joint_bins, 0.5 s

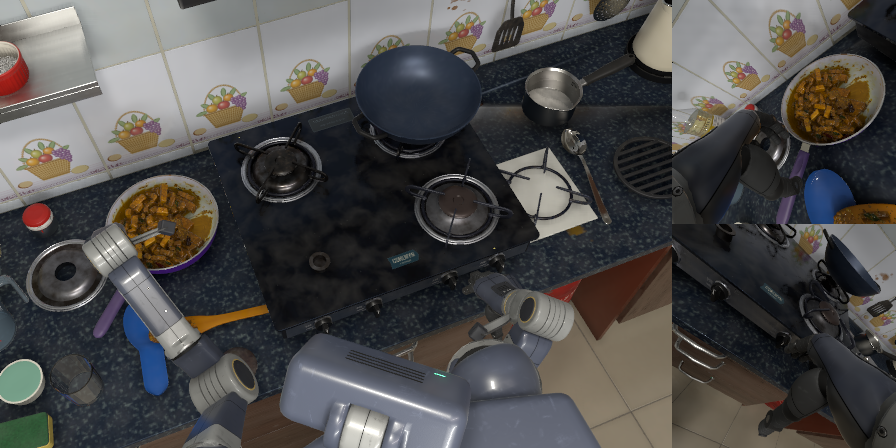R joints 51 7 9 133 34 -115 -39, 293 -365 112, 0 0 -100, 100 0 0, 96, tips 15 -12 123, 21 106 124, 4 106 125, -13 107 122, -28 104 102. L joints -15 56 31 74 -24 -87 -13, 643 244 153, -4 4 -100, -99 -12 4, 57, tips 15 -11 124, 24 -83 125, 6 -83 125, -10 -40 66, -21 -39 59. Torso joints 599. Base. Camera -138 82 1351, 50 -18 -85, -37 -93 -2

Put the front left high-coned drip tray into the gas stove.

128 128 128 128 128 128 128 255 128 128 128 128 128 128 128 128 128 128 128 128 128 128 128 181 168 120 18 106 183 153 151 128 128 128 128 128 128 128 128 128 128 128 128 128 128 128 128 128 128 128
